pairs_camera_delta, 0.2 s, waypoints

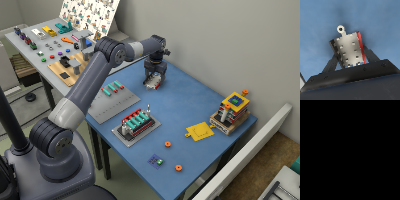R 24 -110 1352, -4 72 70, 87 37 -32, 79. Base. Camera 878, 4 -72 -70

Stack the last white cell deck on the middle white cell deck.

position x=+0 y=+0 z=+0 rotation rx=-0.2 ry=-0.1 rz=+0.1 grip=-10 | base forward=+0 left=+0 turn_left=+0.0
